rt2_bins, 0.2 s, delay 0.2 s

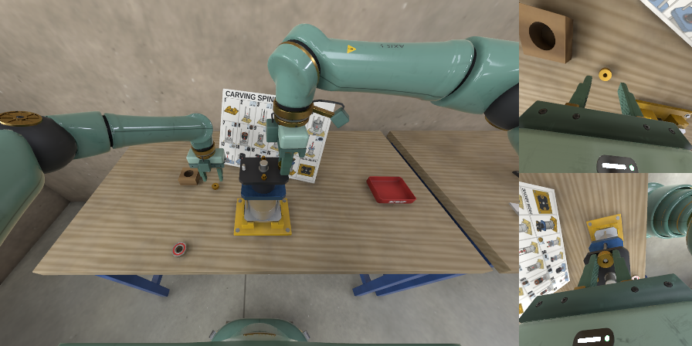R 452 -58 254, 0 0 -100, -100 -3 0, 27. L 574 171 64, -1 0 -100, 1 -100 0, 48. Base. Head 0 48. Camera 163 0 546, 67 0 -74, 0 -100 0

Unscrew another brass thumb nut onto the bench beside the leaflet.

0 128 128 128 128 128 208 255 128 128 128 128 128 128 144 128 128 128 128 128
